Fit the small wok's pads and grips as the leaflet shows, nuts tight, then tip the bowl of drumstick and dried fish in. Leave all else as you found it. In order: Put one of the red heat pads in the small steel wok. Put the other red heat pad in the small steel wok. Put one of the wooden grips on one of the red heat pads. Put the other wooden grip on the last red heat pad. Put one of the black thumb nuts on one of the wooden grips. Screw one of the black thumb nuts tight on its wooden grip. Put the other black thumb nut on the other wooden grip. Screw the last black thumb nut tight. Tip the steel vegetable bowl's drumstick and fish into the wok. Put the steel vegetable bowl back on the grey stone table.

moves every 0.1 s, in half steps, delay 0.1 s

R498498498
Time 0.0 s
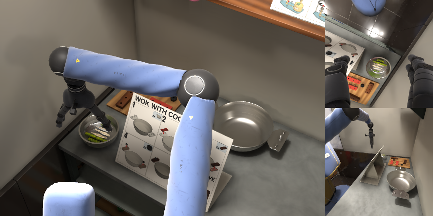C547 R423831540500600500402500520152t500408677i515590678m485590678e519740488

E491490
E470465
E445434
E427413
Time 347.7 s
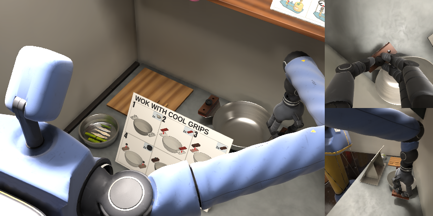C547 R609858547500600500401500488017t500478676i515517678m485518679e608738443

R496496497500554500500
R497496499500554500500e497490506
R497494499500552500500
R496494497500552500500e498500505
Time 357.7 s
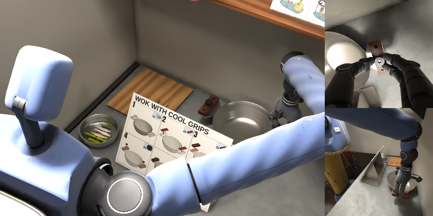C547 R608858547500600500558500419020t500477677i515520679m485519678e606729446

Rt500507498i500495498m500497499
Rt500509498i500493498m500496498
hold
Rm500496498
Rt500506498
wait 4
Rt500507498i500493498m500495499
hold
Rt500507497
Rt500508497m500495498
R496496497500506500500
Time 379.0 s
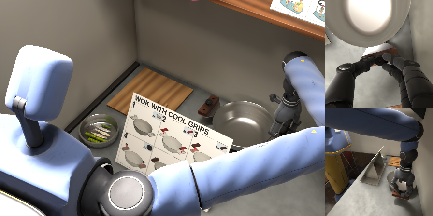C547 R608858547500600500581499558019t500478677i515519679m485520679e608738443

Rt500497500i500504500m500504500
Rt500493500i500509500m500508500
Ri500508499
R497496499t500496499i500505499
hold
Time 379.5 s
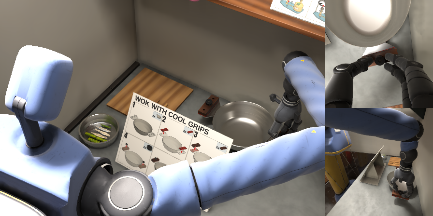C547 R608857547500600500581500558034t500471677i515528678m485527678e608738443

hold
R497496499500490500500
R498496496500474500500
R498496496500454500500
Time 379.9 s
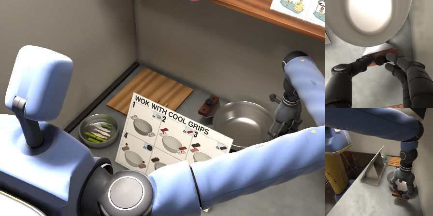C547 R608857547500600500578500563036t500470676i515528678m485528679e608738443

R497496499500434500500e497488504
R497496499502422499500
R499494498501418497500
R499496498499420498500e496488509
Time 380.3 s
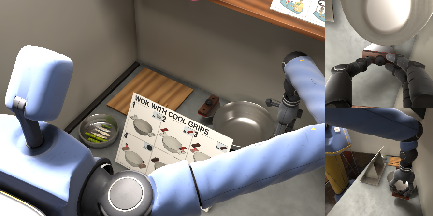C547 R608857546500600501536499593036t500470676i515529678m485528679e608735443

R499496498500420500500
R497496499500418500500e495488512
R497496499499418498500
R498494501499418498500e493484516
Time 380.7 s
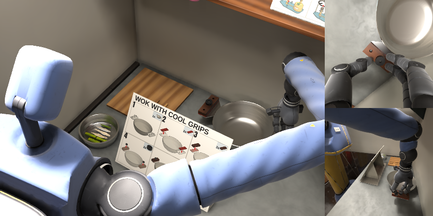C547 R608857546500600501475499597036t500470676i515529678m485528679e607731444

R498496501500420500500
R498496501500420500500e498502505
R499496498500418500500
R499498498499418498500
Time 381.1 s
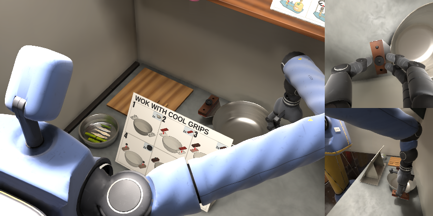C547 R609857547500600501428500569036t500470676i515529678m485528679e606729445

R498496501499420498500
R496496500500420500500e502516504
R496496500500418500500
R499498498500418500500
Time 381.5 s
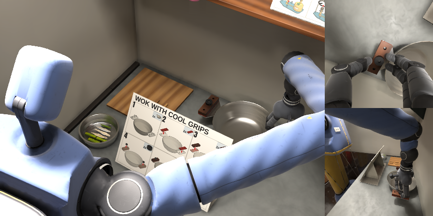C547 R609857547500600500400500506036t500470676i515529678m485528679e606729446

R498494501500420500500e501510502
R496496502501420497500
R497498499501418497500
R497494499500418500500e498500508
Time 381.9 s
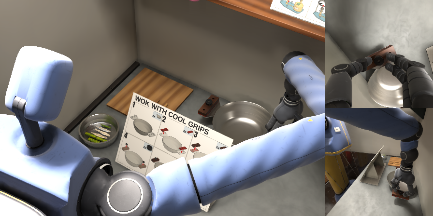C547 R609857547500600500412500453036t500470676i515529678m485528679e606729446

R496496500500418500500e502516504
R496498500500418500500
R497498499499420498500
R496496500499420498500e500508504
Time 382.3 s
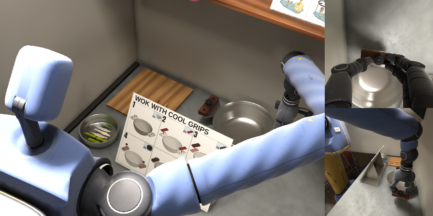C547 R609857547500600500464500407036t500470676i515529678m485528679e606728447

R495496498500418500500
R498498496500418500500
R497496499500418500500e500508504
R496496500500428500500e504518498
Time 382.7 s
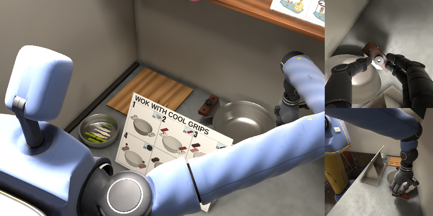C547 R608857547500600500518500402036t500470676i515529678m485528679e606728446

R497496499500446500500
R497496499500466500500
hold
hold
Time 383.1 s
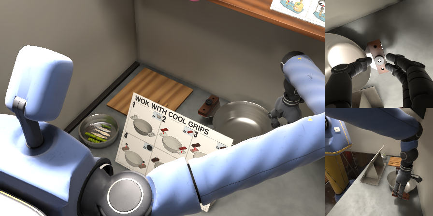C547 R608857547500600500557500418036t500470676i515529678m485528679e606729446

hold
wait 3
R497498499
hold
hold
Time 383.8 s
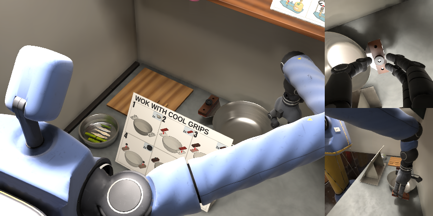C547 R608858547500600500558500418036t500470676i515529678m485528679e606729446

hold
Rt500504500i500496500m500494499
hold
R497498499t500504500i500496500
Rt500504500i500496500m500495500
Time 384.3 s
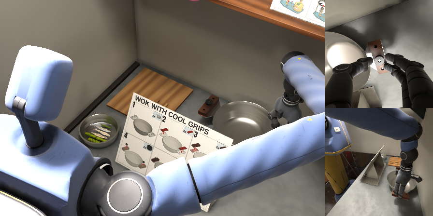C547 R608858548500600500558500418029t500474676i515525678m485524678e606729446

Rt500504500i500496500
Rt500504500i500496500m500496500
Rt500504500i500496500m500495500
Rt500499500i500496500
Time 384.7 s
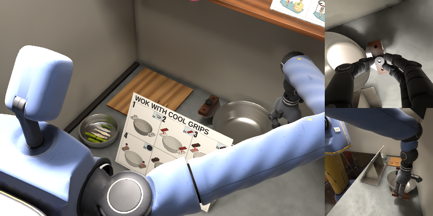C547 R608858548500600500558500418020t500478677i515521678m485519678e606729446

Ri500496500m500495500
Rt500505498i500498499m500498499
Rt500511497i500495498m500495498
Rt500515495i500493497m500493497
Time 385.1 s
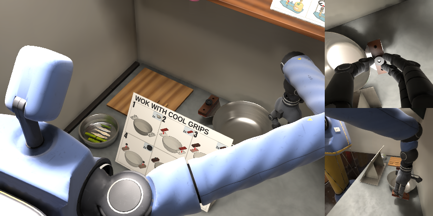C547 R608858547500600500558500418018t500477676i515519678m485517678e606729446

Ri500492497m500492497
Ri500491497m500491497
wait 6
R499496498502506499500
R499496498502514499500
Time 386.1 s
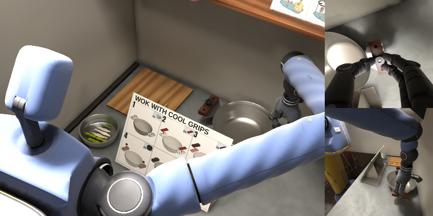C547 R608858548500600500558500418016t500479676i515519678m485517678e606729446

R498496496500524500500
R499496498500532500500
R497496499500534500500
R497496499500534500500
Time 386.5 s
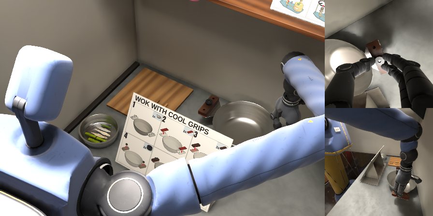C547 R608858548500600501543500410016t500479676i515518678m485517678e607731445

R499496498500534500500
R499496498500534500500
R498496496500534500500
R498496496500534500500
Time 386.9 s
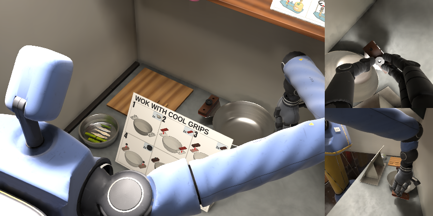C547 R608858548500600500515500401016t500479676i515518678m485517678e607733445

R499496498500534500500
R497496499500534500500
R497496499500534500500
R499496498500534500500e499508507
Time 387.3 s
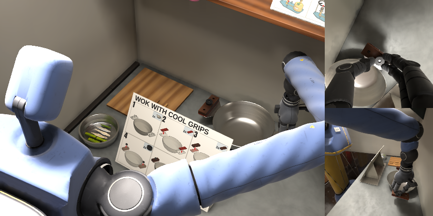C547 R608858548500600500492500400016t500479676i515518678m485517678e608735444

R499496498499534498500
R499496498499534498500
R498496496500534500500
R498494496500534500500
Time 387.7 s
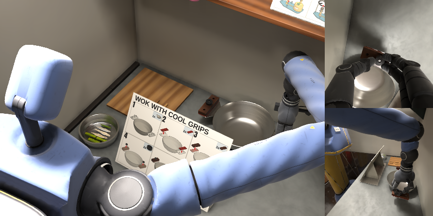C547 R609858548500600500467500406016t500479676i515518678m485517678e608736445

R498494496502534499500
R499496498502534499500
R499494498500534500500
R497496499500534500500e498504505
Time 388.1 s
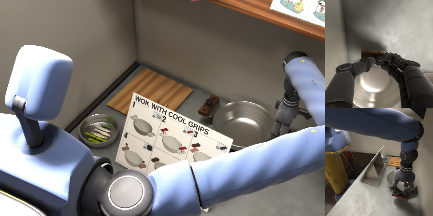C547 R609858547500600500440501420016t500479676i515519678m485517678e608739443

R497496499500534500500
R498494496500534500500
R498496496500534500500
R496496497500534500500
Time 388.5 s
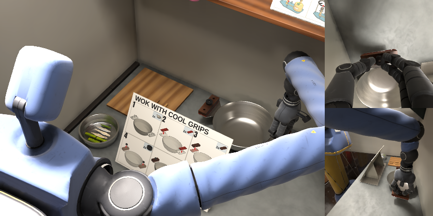C547 R609858547500600500422500438016t500479676i515519678m485517678e608739443

R497496499500532500500e498498508
R497496499500532500500e496484509
R496496497500534500500
R496494497500534500500
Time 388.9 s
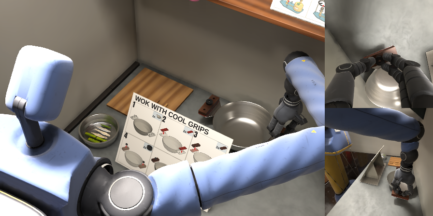C547 R609858547500600500410500457016t500479676i515519678m485517678e608738443

R497496499500534500500
R497496499500534500500e498504505
R497496499500534500500
R497496499499534498500
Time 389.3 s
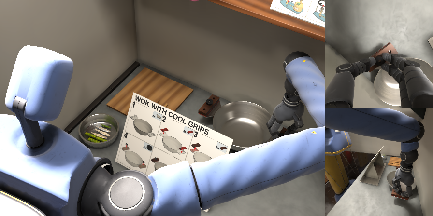C547 R609858547500600500402500482016t500480676i515519678m485517678e608738443

R497496499502534499500
R497496499502534499500t500512496m500490496
R497496499500534500500e498496508
R496496500500532500500e495482512
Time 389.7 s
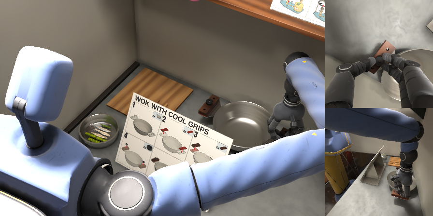C547 R609858547500600501400500508016t500480676i515519678m485517678e609740442

R496494500500532500500
R497494499500534500500
R497496499500534500500
R496496497500534500500
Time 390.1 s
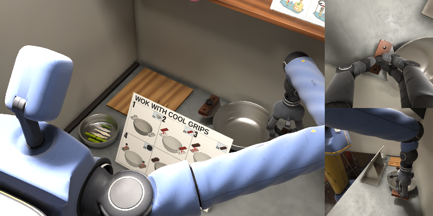C547 R609858547500600500407500536016t500479676i515518677m485517678e608738443

R497496499500534500500e499504503
R497496499500534500500
R497496499500526500500
R497496499500516500500
